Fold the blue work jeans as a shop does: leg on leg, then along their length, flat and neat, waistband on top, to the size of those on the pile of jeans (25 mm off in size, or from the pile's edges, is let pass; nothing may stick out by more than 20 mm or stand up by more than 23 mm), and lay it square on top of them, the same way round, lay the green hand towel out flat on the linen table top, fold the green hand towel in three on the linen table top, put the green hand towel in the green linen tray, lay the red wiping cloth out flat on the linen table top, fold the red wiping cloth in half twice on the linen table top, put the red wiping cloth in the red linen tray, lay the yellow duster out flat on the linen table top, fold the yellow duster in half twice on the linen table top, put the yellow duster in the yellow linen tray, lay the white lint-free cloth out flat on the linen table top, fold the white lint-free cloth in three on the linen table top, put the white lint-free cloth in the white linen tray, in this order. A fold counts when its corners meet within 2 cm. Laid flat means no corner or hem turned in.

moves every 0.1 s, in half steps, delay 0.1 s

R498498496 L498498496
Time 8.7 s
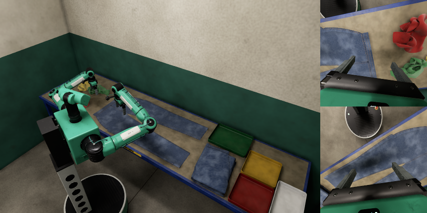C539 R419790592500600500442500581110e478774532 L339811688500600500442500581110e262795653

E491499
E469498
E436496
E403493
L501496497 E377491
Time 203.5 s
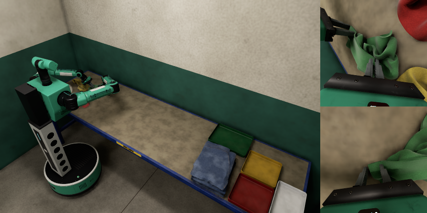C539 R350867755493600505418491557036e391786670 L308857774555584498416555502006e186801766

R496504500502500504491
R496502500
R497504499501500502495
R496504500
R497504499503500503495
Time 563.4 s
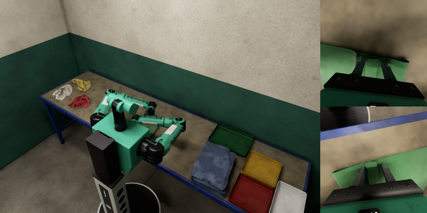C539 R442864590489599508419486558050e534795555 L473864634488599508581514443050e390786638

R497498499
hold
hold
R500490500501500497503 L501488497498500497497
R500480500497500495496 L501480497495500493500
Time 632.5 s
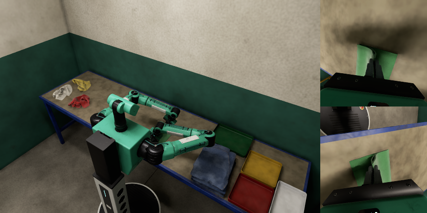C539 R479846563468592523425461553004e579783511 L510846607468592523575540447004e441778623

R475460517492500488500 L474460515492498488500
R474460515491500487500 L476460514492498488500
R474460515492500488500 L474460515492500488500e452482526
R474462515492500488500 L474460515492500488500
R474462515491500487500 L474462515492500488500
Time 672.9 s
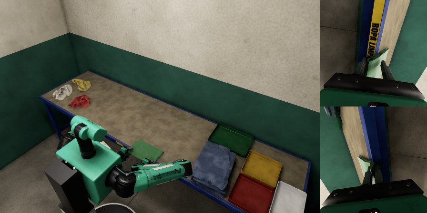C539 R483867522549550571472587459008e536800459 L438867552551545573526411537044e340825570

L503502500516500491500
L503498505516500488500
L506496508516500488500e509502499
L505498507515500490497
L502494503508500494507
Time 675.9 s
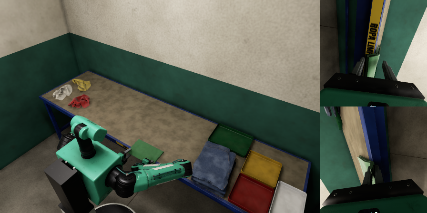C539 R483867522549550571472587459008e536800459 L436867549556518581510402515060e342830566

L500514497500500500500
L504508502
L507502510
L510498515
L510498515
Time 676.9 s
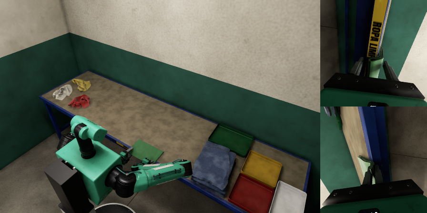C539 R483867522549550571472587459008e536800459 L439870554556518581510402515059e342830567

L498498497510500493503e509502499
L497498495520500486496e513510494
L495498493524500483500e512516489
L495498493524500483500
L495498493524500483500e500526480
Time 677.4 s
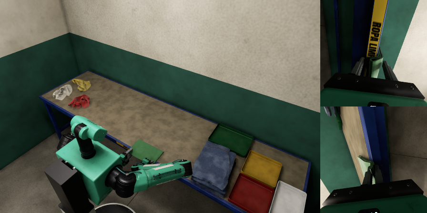C539 R483867522549550571472587459008e536800459 L439869553557501582500400501055e344832565

L495498493524500483496e490532473
L494498492524500483500e486534470
L494498492524500483500e488532469
L494498492524500483500e490532468
L494498492523500484493e491528470
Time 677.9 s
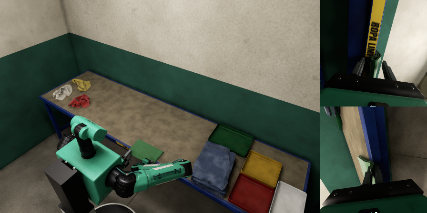C539 R483867522549550571472587459008e536800459 L438869551555473579484404478051e342840558

L497494495516500491500e489520478
L499490498506500498495e487510489
L500488500e490502497
L500488500500500500496
hold
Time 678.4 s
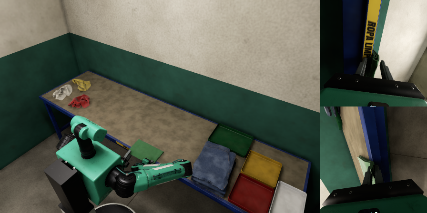C539 R483867522549550571472587459008e536800459 L437867551553463576479407470035e339845554

L500494497500500500495
hold
L499496498500500500495
L500496500
L500496500
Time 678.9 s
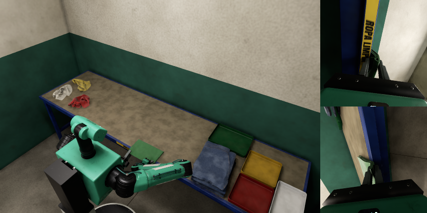C539 R483867522549550571472587459008e536800459 L437866551553463576479407470026e339844554

hold
L499498498
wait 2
L497500495500500500509
L495502493500500500518
L494504492
L495504493500500500505
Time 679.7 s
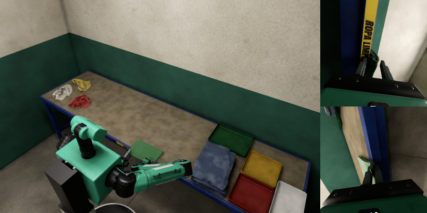C539 R483867522549550571472587459008e536800459 L437866550553463576479407470040e339844554

L498504497493500505500
L500504500487500509506
L500504500484500512500
L498506501482500513505
L501506502482500513500
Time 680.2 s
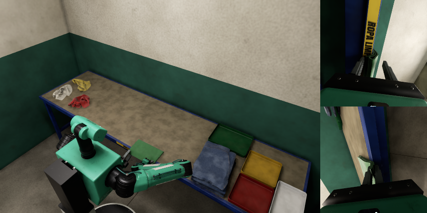C539 R483867522549550571472587459008e536800459 L436868550555473579485404477055e337844553

L501506502481500511500e494490509
L503502505483500510500
L507500510484500512500
L508498511484500512500
L507498510484500512500
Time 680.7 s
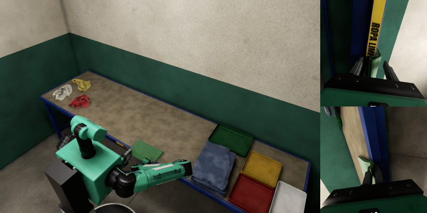C539 R483867522549550571472587459008e536800459 L437869551557493582496400494060e335842555

L507498510484500512500
L509496509485500510500
L505496507490500507500
L501498502
hold
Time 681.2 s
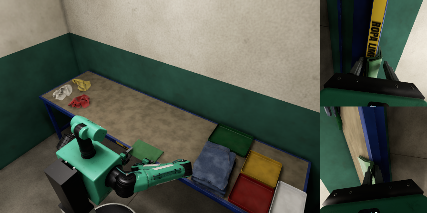C539 R483867522549550571472587459008e536800459 L439869554557509582505400507060e334839558

hold
L498498497500500500494
L495496493500500500488
L495494493
L497492492500500500497
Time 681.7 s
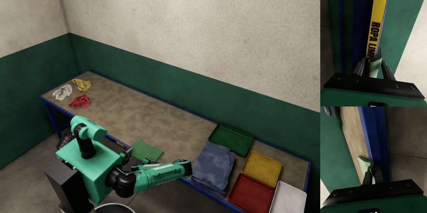C539 R483867522549550571472587459008e536800459 L439869553556510582505400508048e333839557

L497492492
L495492493500500500497
L495492493
L494492492502500499496e503496505
L496494491
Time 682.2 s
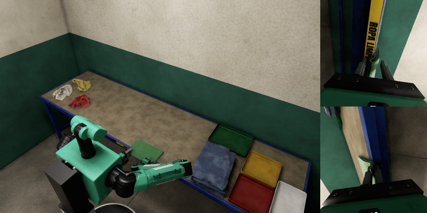C539 R483867522549550571472587459008e536800459 L438867552556510582506400508038e333839557

L495494493500500500496
L495494493
L495494493500500500496
L497496495
L498496497500500500496
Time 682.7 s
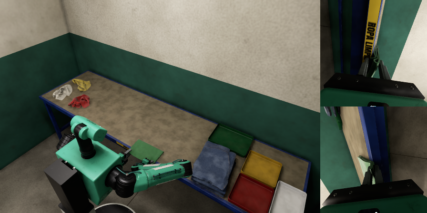C539 R483867522549550571472587459008e536800459 L437866550557509582505400508030e333839558

L499494498
hold
L500496497
hold
hold
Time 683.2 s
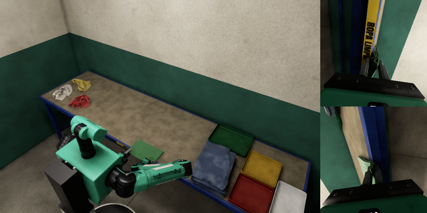C539 R483867522549550571472587459008e536800459 L437865550557509582505400508026e332839558

hold
L498498497500500500504
L498496497500500500508
hold
L498496497
L497496495
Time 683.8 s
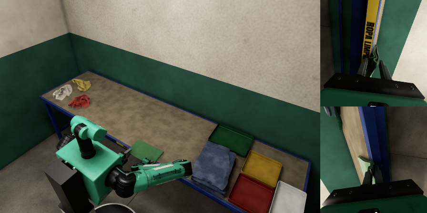C539 R483867522549550571472587459008e536800459 L437865549557510582505400508034e332839558

L495496493
L494498492
L494500492500500500503
L494500492
L495498493502500499495
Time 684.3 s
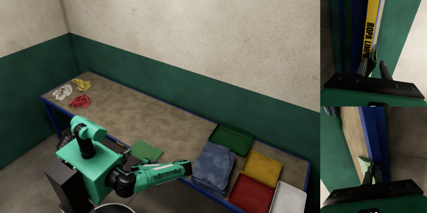C539 R483867522549550571472587459008e536800459 L435864548557510582505400508037e332839557

L497498495
hold
L500498497500500500505
hold
hold
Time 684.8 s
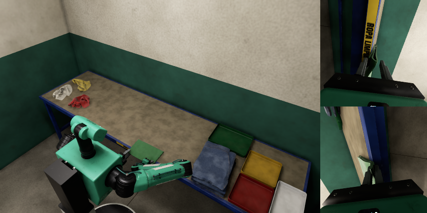C539 R483867522549550571472587459008e536800459 L435864547557509582505400507034e332840557

hold
hold
L499502498500500500494
L499504498500500500489
L499506498
L499504498500500500494
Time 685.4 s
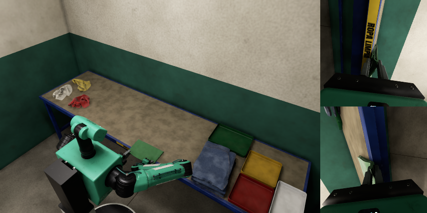C539 R483867522549550571472587459008e536800459 L435865547557509582505400508021e332840557

L499504498
L499504498500500500495
L499504498
L499502498500500500496
L499502498
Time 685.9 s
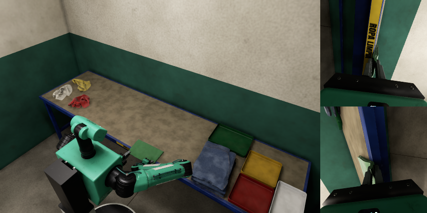C539 R483867522549550571472587459008e536800459 L435866547557509582505400508008e331840556

L499502498
hold
L499500498
hold
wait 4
R500496500497500502500 L501490502495500503500
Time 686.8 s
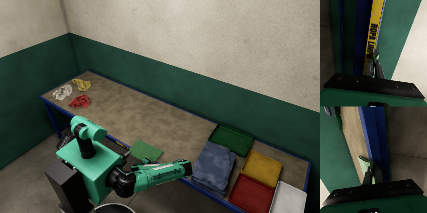C539 R483867522549550571472587459008e536800459 L435867547557509582505400508008e331841556

R500488500495500503500 L503482505489500508500
R501478502493500505500 L505472507484500512500
R502474503493500505500 L503468508479500515500e503478522
R503470505493500505500 L503466508477500516500e506474525
R503468505493500505500 L506466508479500515500
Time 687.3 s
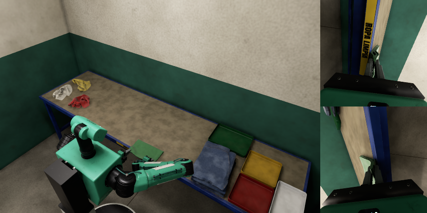C539 R483862523548555569469584455008e537796458 L436861549555526579515403521008e331837559

R505466507492500506500 L508462511479500515500
R505464511490500507500e510460497 L510460515479500515500
R508460514489500508500e510454497 L513456515476500515500
R512458516489500508500 L514456517476500515500
R512456516487500509500 L514456520479500515500
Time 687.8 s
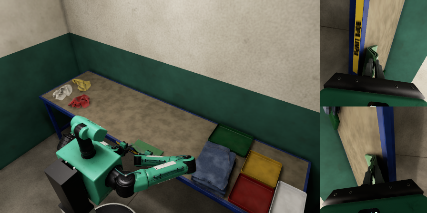C539 R485853526544564563464577448008e540787456 L438851553550549571528413541007e335831565

R510456515487500509500 L515454521479500515500
R510456515487500509500 L515454521477500516500
R510456515487500509500 L515454521477500516500e530462525
R510454515487500509500 L512454521479500515500e530462525
R510452515487500509500 L513452518480500514500e530466521
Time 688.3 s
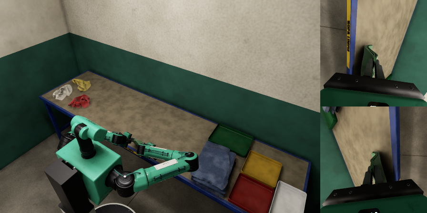C539 R489841531538574555458567439008e543775454 L443839559541570559540428557007e342823572

R510450515487500509500 L511450519484500512500
R510446515489500508500 L511446519487500509500
R510446515489500508500 L513446518487500509500
R510444515489500508500 L513444515489500508500
R509444513489500508500e496460498 L513444515489500508500e527444525
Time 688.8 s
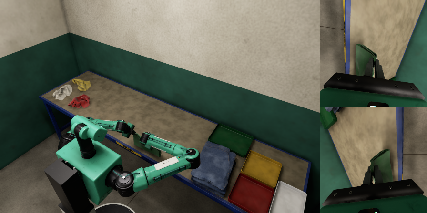C539 R492827535532583546453556432008e544765451 L446825564533581548547442567007e350814577

R508446511489500508500 L512444516489498508500e520418532
R508444514489500508500 L513442518487498509500e516408530
R510444515489500508500 L512442516487500509500e513408525
R510444515489500508500 L512442516489500508500e510408520
R511446512489500508500 L510444517489500508500e506410515
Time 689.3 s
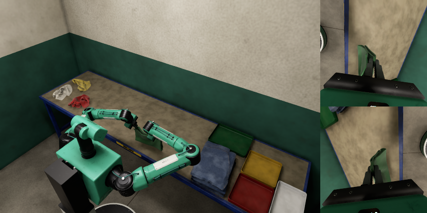C539 R495813540525589537449545427007e543755450 L450810569526589538551454573006e356794584

R511444512487500506500 L510444517486500508500e509422509
R509448513487500506500 L512446516486500508500e511432505
R506456513490500507500e494488509 L509454513490500507500e511440502
R505468507493500505500e494492509 L506466508493500505500e508462501
R501482502 L502480503
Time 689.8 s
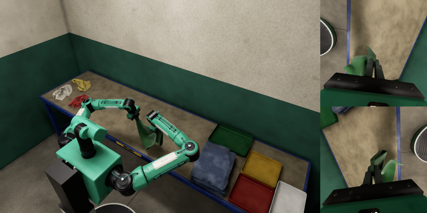C539 R497800543519594528447534423007e541749452 L453797574519594529553465577006e358773586

hold
R499498498
hold
hold
hold
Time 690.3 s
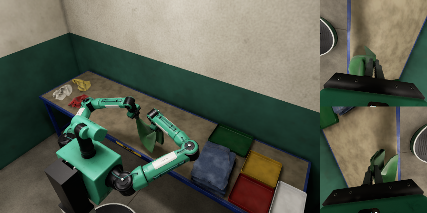C539 R498798544520594528447534422007e540748452 L453796574519594528553466577006e358771586

hold
hold
hold
hold
hold
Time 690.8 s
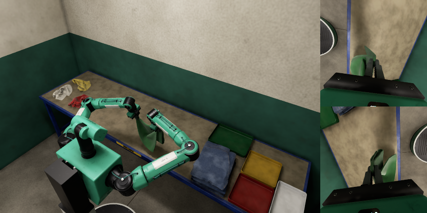C539 R498798544520594528447534423007e540748452 L453796574519594528553466577006e358771586

hold
hold
hold
hold
hold
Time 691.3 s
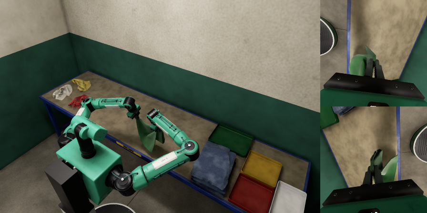C539 R498798544520594528447534423007e540748452 L453796574519594528553466577006e358771586

hold
hold
hold
hold
hold
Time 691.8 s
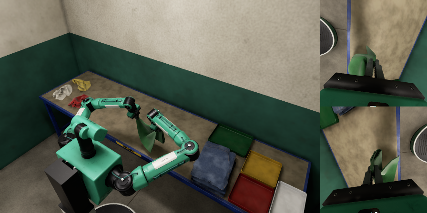C539 R498798544520594528447534423007e540748452 L453796574519594528553466577006e358771586

hold
hold
hold
hold
hold
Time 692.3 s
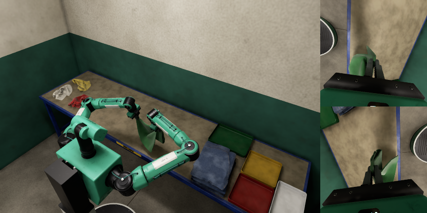C539 R498798544520594528447534423007e540748452 L453796574519594528553466577006e358771586

hold
hold
hold
hold
hold
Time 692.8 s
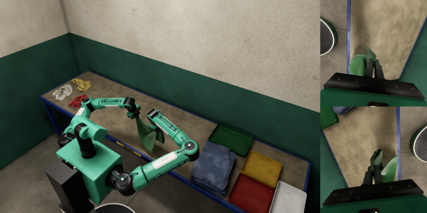C539 R498798544520594528447534423007e540748452 L453796574519594528553466577006e358771586

hold
hold
hold
hold
hold
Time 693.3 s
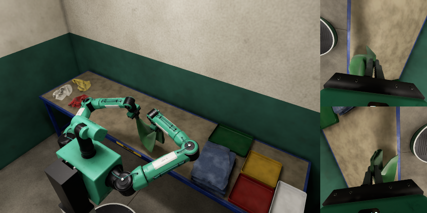C539 R498798544520594528447534423007e540748452 L453796574519594528553466577006e358771586

hold
hold
hold
hold
hold
hold
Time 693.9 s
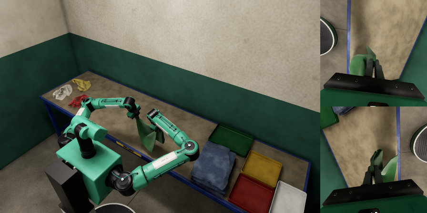C539 R498798544520594528447534423007e540748452 L453796574519594528553466577006e358771586

R498496501497500502500 L503482498497500502500
R501494504493500505500 L507464500493500505500e513464498
R501492509490502507500 L512446499492500506500e517442496
R501490509490502507500 L513436498492500506500e519432492
R500488510490500507500 L513432498490502507500e522430489
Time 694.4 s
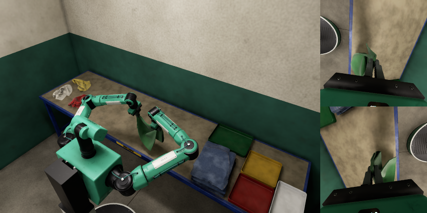C539 R498798545516596523445528421007e540748454 L455787574516596523555472579006e360764585

R498486511491498509500 L513432498490502507500e522430487
R495490513499498516500 L514438500492500506500e523436484
R492494516506498523500 L514440500493500505500e522440482
R489492515513498528500 L515444497493500505500e520444480
R484492516518496532500 L515444497493500505500e523452481
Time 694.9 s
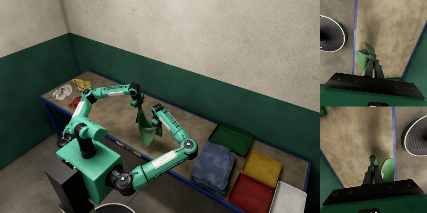C539 R497795550502598522443519420007e539749456 L460771575510598516557481580006e366745582

R486494518520496532500 L513446498493500505500e525456480
R484494519520496532500 L513446498495500503500e523452477
R482492520519498533500 L513448498495500503500e523448474
R484490519518498532500 L513448498495500503500e525452473
R486492515516498526500 L510456497495500503500e524466478
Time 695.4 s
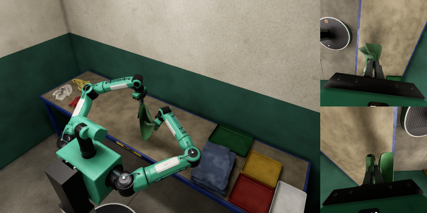C539 R493793555473589538440516421007e544759450 L464757575506599510557488581006e371731575

R487496509511498519500 L507468495e521484485
R493496505 L503484498e514496492
L499494498
R497496500500500500500
R496498498
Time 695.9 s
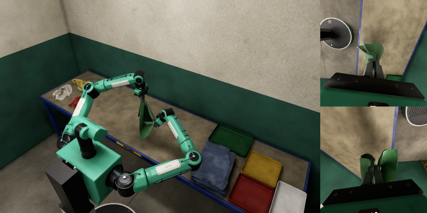C539 R492793557463582543440514421007e545765448 L466751574505600508557491581006e374726572

L498498497497500500500
hold
R499498498500500500514 L497498500500500500500
R498496497500500500504
R498496494500500500504
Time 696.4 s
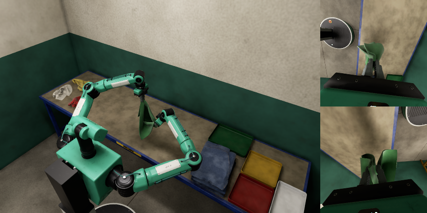C539 R492793557463582543440514421021e545765448 L466751574505600507557491581006e374726572

R498496494
R499496496500500500516
R499496496
R501496494501500502500
R509496489506498508500
